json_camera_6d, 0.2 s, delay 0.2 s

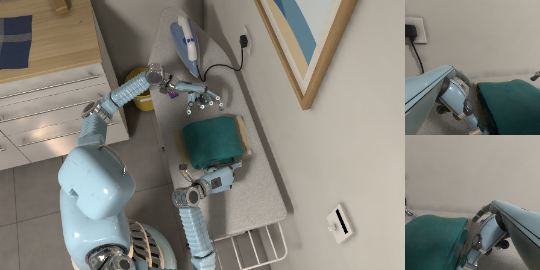R 72 114 1511, -15 -21 97, 97 -22 10, 73, tips 16 22 126, 17 156 128, 7 69 81, -9 63 71, -21 61 63. L 10 -95 1617, 17 90 40, -97 22 -11, 72, tips 16 -23 126, 16 -155 128, 7 -69 81, -9 -63 71, -21 -61 63. Camera 2337, -1 -45 -89
{"right": {"position": [0.072, 0.114, 1.511], "rotation": [-0.191, -0.953, -0.234, 0.970, -0.220, 0.104], "gripper": 0.073, "thumb": [0.016, 0.022, 0.126], "index": [0.017, 0.156, 0.128], "middle": [0.007, 0.069, 0.081], "ring": [-0.009, 0.063, 0.071], "little": [-0.021, 0.061, 0.063]}, "left": {"position": [0.010, -0.095, 1.617], "rotation": [0.188, 0.366, -0.912, -0.968, 0.225, -0.109], "gripper": 0.072, "thumb": [0.016, -0.023, 0.126], "index": [0.016, -0.155, 0.128], "middle": [0.007, -0.069, 0.081], "ring": [-0.009, -0.063, 0.071], "little": [-0.021, -0.061, 0.063]}}

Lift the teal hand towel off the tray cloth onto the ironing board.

{"right": {"position": [0.069, 0.125, 1.545], "rotation": [-0.191, -0.953, -0.235, 0.970, -0.220, 0.103], "gripper": 0.073, "thumb": [0.017, 0.023, 0.126], "index": [0.016, 0.156, 0.128], "middle": [0.007, 0.069, 0.081], "ring": [-0.009, 0.063, 0.071], "little": [-0.020, 0.061, 0.062]}, "left": {"position": [0.011, -0.074, 1.646], "rotation": [0.188, 0.367, -0.911, -0.968, 0.228, -0.108], "gripper": 0.073, "thumb": [0.016, -0.023, 0.126], "index": [0.016, -0.155, 0.128], "middle": [0.007, -0.069, 0.081], "ring": [-0.009, -0.063, 0.071], "little": [-0.020, -0.061, 0.063]}}
